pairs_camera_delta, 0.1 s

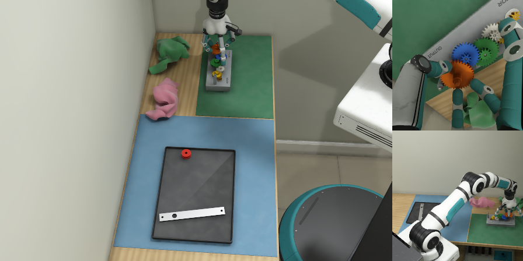R 79 -321 1830, 3 63 78, -100 -5 8, 41, tips 0 -28 146, 89 -29 145, 17 23 147, -17 24 146, -89 -29 145. Camera 1307, -3 -63 -78

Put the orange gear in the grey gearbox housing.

position x=+0 y=+1 z=+2 grip=-15 thumb thumb_x=+0 thumb_y=+10 thumb_z=-4 index index_x=+0 index_y=+0 index_z=+0 middle middle_x=-6 middle_y=-8 middle_z=-4 ring ring_x=+5 ring_y=-8 ring_z=-4 little little_x=+0 little_y=+0 little_z=+0
